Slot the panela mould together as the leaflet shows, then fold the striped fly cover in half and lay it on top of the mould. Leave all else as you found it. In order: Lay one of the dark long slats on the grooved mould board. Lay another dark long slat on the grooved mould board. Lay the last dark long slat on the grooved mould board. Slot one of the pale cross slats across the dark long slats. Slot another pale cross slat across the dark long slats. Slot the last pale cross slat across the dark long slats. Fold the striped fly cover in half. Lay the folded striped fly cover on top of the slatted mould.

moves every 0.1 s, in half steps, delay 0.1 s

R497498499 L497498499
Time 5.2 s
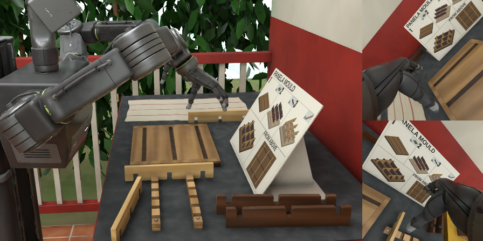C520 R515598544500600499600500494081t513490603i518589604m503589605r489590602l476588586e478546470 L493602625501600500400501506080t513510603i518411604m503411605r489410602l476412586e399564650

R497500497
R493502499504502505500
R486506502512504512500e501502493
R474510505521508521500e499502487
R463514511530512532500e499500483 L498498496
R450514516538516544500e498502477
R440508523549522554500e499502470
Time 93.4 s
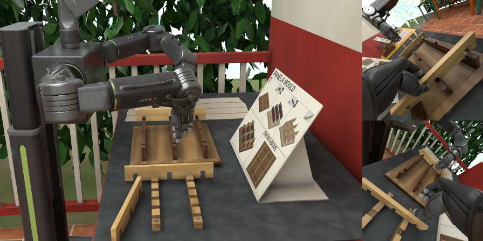C520 R495619536501600500492500600028t513519605i518559606m503559606r489560602l477562592e431576487 L494631627495600496508505600007t513471604i518451605m503452605r489454602l477455592e469577717

hold
hold
hold
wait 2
L499502503
L499506503
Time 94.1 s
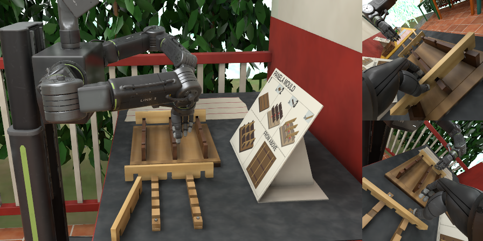C520 R495619536501600500492500600028t513519605i518559606m503559606r489560602l477562592e431576487 L494632627495600496508505600007t513471604i518451605m503452605r490454601l477455592e470577717

L499510503
L496512502
L496514502r500502499
L496514502501500502500
L497514503
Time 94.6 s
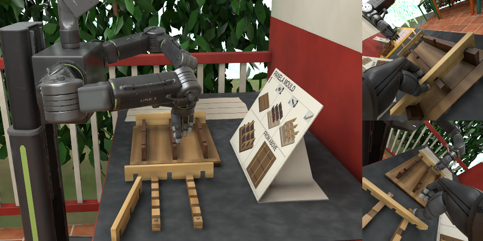C520 R495619536501600500492500600028t513519605i518559606m503559606r489560602l477562592e431576487 L494634627495600496508504600007t513471604i518451605m503452605r490454601l477455592e470578717

L497514503
L496516502
L498516501
L498516501
L496516502
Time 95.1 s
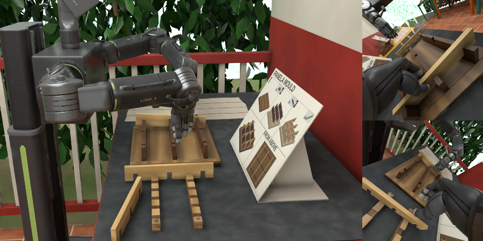C520 R495619536501600500492500600028t513519605i518559606m503559606r489560602l477562592e431576487 L494638627494600496508504600007t512471604i518451605m503452605r489454601l477455592e470580716

L498512501
L498508501
hold
L498502501
hold
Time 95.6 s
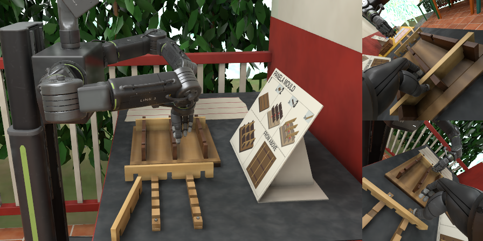C520 R495619536501600500492500600028t513519605i518559606m503559606r489560602l477562592e431576487 L494639627494600496508504600007t512471604i518451605m503452605r489454601l477455592e470581716

hold
L498498501
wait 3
L498500501t499491497i500506498m500502499r501502499
Lt500498500i500501500m500501500r500501500
Lt500501500i500499500m500499500r500499500l500499500
Lt500501500i500498500m500498500r500498500l500498500
Lt500502500i500498500m500497500r500497500l500497500
Lt500502500i500497500m500497500r500497500l500497500
Lt500507500i500493500m500492500r500490500l500491500
Lt500507500i500493500m500491500r500490501l500487500
Lr500492501
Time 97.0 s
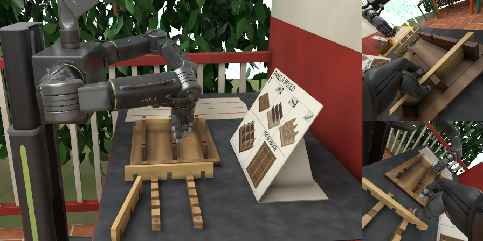C520 R495619536501600500492500600028t513519605i518559606m503559606r489560602l477562592e431576487 L494639627494600496508504600020t513477605i518444606m503445605r490446601l477447592e470581716

Lr500496500l500494500
Lr500498500
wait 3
L498496501
L496490502
L496480502
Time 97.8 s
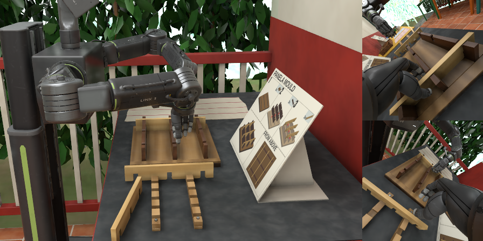C520 R495619536501600500492500600028t513519605i518559606m503559606r489560602l477562592e431576487 L494639627494600496508504600028t512481605i518441606m503440605r489440602l477439592e470581716

L496468502
L498456501
L497446499
L497446499
L497460499
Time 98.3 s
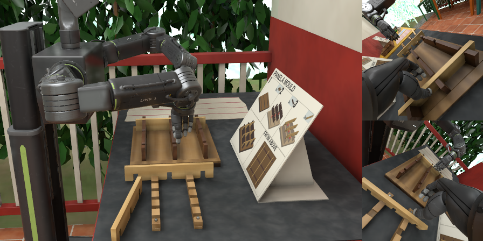C520 R495619536501600500492500600028t513519605i518559606m503559606r489560602l477562592e431576487 L494631627494600496508504600028t512481605i518441606m503440605r490440602l477439592e469578717

hold
hold
hold
hold
R498502501 L501486511501494497500
R498508501 L504474522502488495500
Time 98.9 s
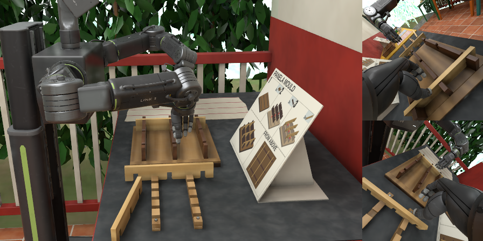C520 R495619536501600500492500600028t513519605i518559606m503559606r489560602l477562592e431576487 L494628627494600496508504600028t512481605i518441606m503440605r490440602l477439592e469577717

R498514501500498500500 L508458540505478491500e462470531
R497520499 L511448557506470489500
R496524500500496500500 L517450569505462491500
R496526500 L522460576504460494500
R496526500500496500500 L527470582503458497500
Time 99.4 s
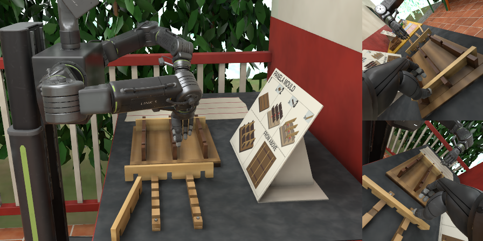C520 R495622535500600500491500600028t513519605i518559606m503559606r489560602l477562592e431577487 L496620636500600498491502600028t512481605i518441606m503440605r490440602l477439592e460572725

R497526499 L532478589502458499500
R497526499 L537482593502458499500
R497526499500498500500 L540486596502458499500e445510534
R497524499499496498500 L544490599502458499500
R497524497 L546492600502460499500
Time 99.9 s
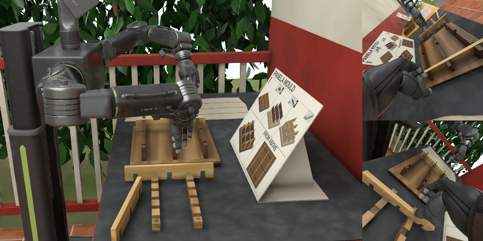C520 R495627535500600500489500599028t513519605i518559606m503559606r489560602l477562592e432579487 L504617653501600499464501593028t512481605i518441606m503440605r490440602l477439592e448574732

R497522497 L546494594500462500500
R495520498500498500500 L542494586500466500500
R497518499 L536494569500474500500
R497514499 L526496552502480499500
L517496532
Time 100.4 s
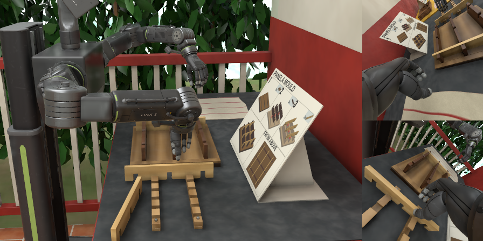C520 R494632535501600500487500599028t513519605i518559606m503559606r489560602l477562592e432580487 L512615670501600499443501582028t512481605i518441606m503440605r490440602l477439592e442577736

hold
hold
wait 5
L497500499
hold
hold
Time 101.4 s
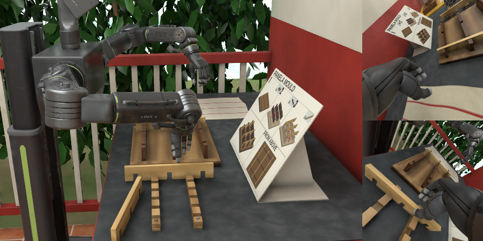C520 R494632535501600500487500599028t513519605i518559606m503559606r489560602l477562592e432580487 L514615672501600500440501580028t512481605i518441606m503440605r490440602l477439592e442577736

R498508501
R498518501e505496502
R498530501
R497534499
R496536500
R496534500
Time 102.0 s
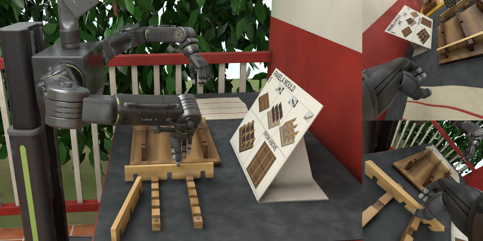C520 R494638535500600500487500599028t513519605i518559606m503559606r489560602l477562592e433580487 L514615672501600500440501580028t512481605i518441606m503440605r490440602l477439592e442577736

R496528502
R498520501
R498512501
hold
hold
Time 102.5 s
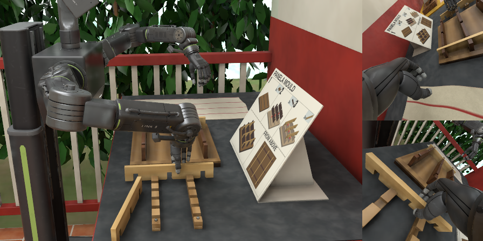C520 R494642535500600500487500599028t513519605i518559606m503559606r489560602l477562592e433581487 L514615672501600500440501580028t512481605i518441606m503440605r490440602l477439592e442577736

hold
Rt500503500i500495500m500496500r500498500l500497500
Rt500506500i500493500m500494500r500495500l500495500
Ri500493500m500494500l500495500
Rt500505500i500493500m500494500r500495500l500495500
Rt500505500m500494500r500495500l500495500
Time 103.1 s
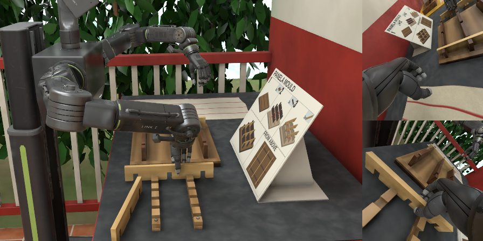C520 R494642535501600500487500599016t513524605i518552606m503553606r489556602l477557592e433581487 L514615672501600500440501580028t512481605i518441606m503440605r490440602l477439592e442577736

Rt500505500r500495500l500495500
Rt500505500i500498499r500495500l500496500
Rt500505498i499494498m500498499r500491500l500492500
Rt501511496i499490497m501496498
Rt501514494i499489496m501495497r501496499
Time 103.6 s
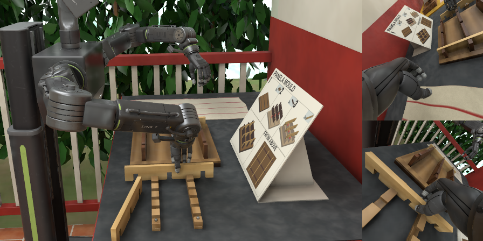C520 R494642535501600500487500599009t513528605i518549606m503549606r489547603l476548592e433581487 L514615672501600500440501580028t512481605i518441606m503440605r490440602l477439592e442577736

Rt501516494r501497499
Rt501517493i499490496
Rm500497499l501499500
hold
hold
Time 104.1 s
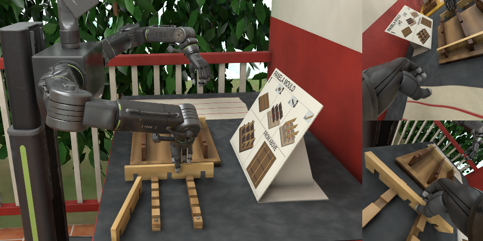C520 R494642535501600500487500599008t513528604i517548606m504548605r489547603l477545592e433581487 L514615672501600500440501580028t512481605i518441606m503440605r490440602l477439592e442577736

Rr501496498l500498499
hold
R497500499500500500500
hold
Rr500498499
hold
R499498498
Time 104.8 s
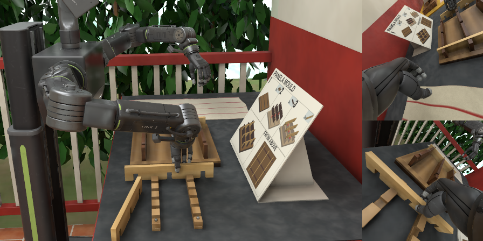C520 R494642535501600500487500599008t513528604i517548605m504548605r489547602l476544592e433581487 L514615672501600500440501580028t512481605i518441606m503440605r490440602l477439592e442577736

R499496498
R499490498
R497484499
R497476499
R497470499
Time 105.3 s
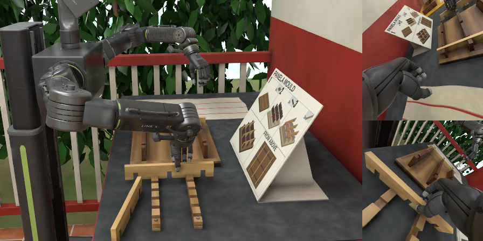C520 R494640535501600500487500599008t513528604i517548606m504548605r489547602l476544592e433581487 L514615672501600500440501580028t512481605i518441606m503440605r490440602l477439592e442577736

R499464498
R500460500
R501460502
R499468503
hold
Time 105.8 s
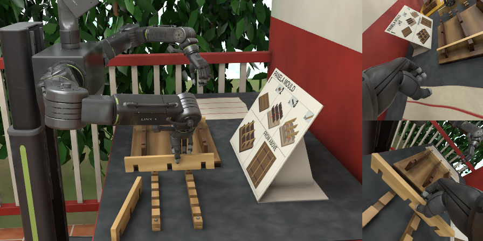C520 R494633535501600500487500599007t513529604i517549606m504548605r489546602l476544591e432580487 L514615672501600500440501580028t512481605i518441606m503440605r490440602l477439592e442577736

hold
hold
hold
R498484505
R499466512
R498442525e507478506
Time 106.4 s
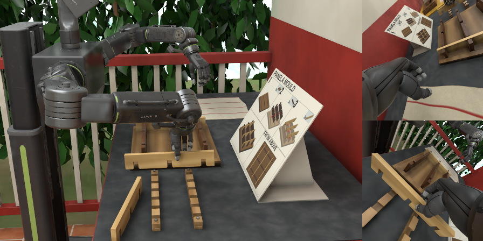C520 R494632535501600500487500599007t513529604i517549606m504548605r489546602l477544591e432579487 L514615672501600500440501580028t512481605i518441606m503440605r490440602l477439592e442577736

R498428538
R499436560500498500500
R501456579501498502500
R502476594500496504500t500515495i501489496m500498499r500498499
R501490601500494504500e558468530
